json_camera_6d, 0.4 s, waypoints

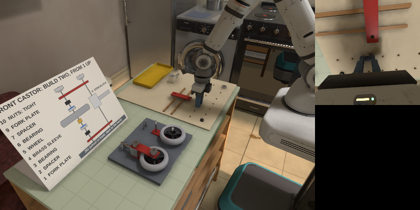R 195 -9 1077, 1 81 59, 51 -51 69, 21. Camera 1453, -1 -81 -59
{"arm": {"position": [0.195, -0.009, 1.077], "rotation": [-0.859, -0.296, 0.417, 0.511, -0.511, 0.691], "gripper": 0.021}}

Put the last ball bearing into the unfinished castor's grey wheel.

{"arm": {"position": [0.187, -0.053, 1.033], "rotation": [-0.859, -0.296, 0.416, 0.511, -0.511, 0.691], "gripper": 0.010}}
